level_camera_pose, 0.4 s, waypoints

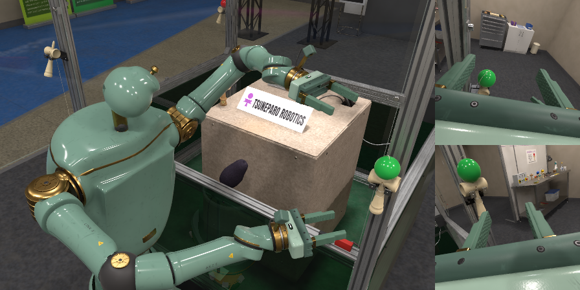R 276 655 663, 98 -13 15, 15 0 -99, 55. L 302 428 848, 67 10 -73, -74 0 -67, 97. Camera 1798, 0 54 84, 100 0 0
R569664416598487515515500401055 L575607462567510427426500433097

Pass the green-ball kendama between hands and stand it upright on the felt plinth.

R568677416598487515515500401055 L574621463
